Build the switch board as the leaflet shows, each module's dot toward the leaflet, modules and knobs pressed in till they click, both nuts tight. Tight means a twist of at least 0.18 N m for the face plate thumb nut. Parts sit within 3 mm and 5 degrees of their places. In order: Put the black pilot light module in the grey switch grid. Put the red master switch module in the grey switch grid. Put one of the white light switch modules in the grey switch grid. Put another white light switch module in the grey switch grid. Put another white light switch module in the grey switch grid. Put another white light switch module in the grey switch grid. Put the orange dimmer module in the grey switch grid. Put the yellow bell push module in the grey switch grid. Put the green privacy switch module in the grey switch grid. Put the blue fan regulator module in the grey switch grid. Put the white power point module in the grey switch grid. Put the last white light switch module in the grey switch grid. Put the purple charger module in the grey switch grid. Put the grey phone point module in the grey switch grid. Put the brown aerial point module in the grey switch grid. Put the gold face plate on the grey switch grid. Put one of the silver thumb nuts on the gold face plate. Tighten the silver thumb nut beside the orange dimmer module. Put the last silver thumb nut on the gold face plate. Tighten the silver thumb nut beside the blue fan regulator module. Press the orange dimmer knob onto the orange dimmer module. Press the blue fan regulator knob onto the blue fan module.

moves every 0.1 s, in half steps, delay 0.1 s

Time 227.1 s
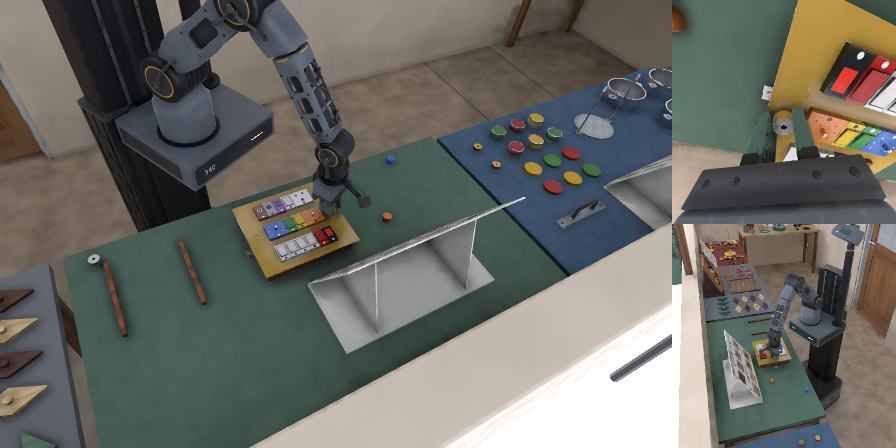C551 R512713437501600500435501424023e468594459

R502502499500620500500
R502502499500622500500
R502502499500622500500
R502502499500622500500
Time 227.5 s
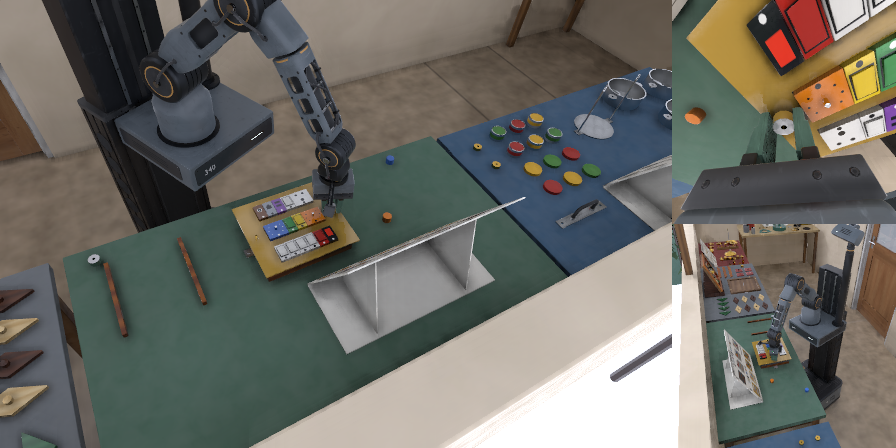C551 R512713437501600501400501503023e468594459

R500502497500622500500
R502502499500620500500
R502502499500620500500
R502502499502608499500
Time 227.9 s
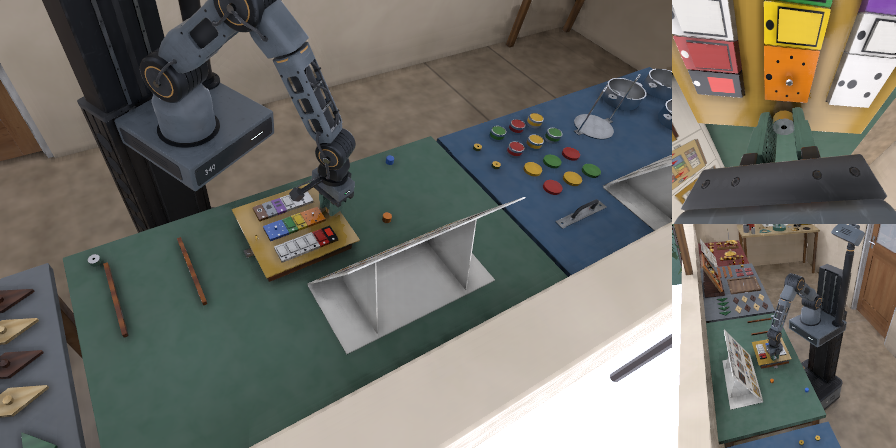C551 R512713437501600500440501580023e468594459

R502502499502584499500
R502502499500554500500
R500502500500524500500
hold
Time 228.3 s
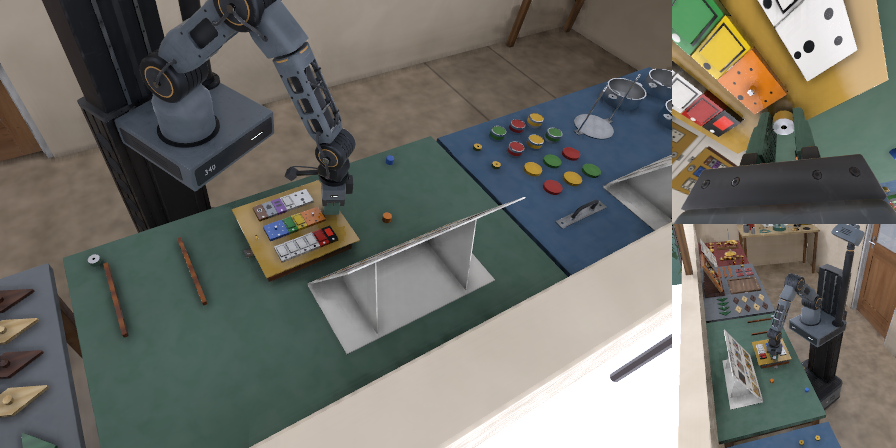C551 R512713437501600500498500600023e468594459

hold
R500500500500498500514
R500500500500496500513
R500500500500492500500
